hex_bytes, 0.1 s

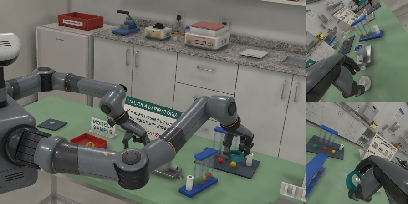R 326 670 1337, 1 100 0, 83 0 56, 49, tips 16 12 123, 26 78 125, 6 78 125, -14 42 57. L -16 797 1561, 1 100 0, -100 1 -9, 41, tips 17 -18 124, 26 -76 125, 6 -76 125, -13 -40 66. Base. Camera 859, 2 35 94, 100 -7 0

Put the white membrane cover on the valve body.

800800800800800800A2D8008008008008008008008008008008008007FA7FC85A8008008009E38018168007FD7EA8008007EC800800800800800800800
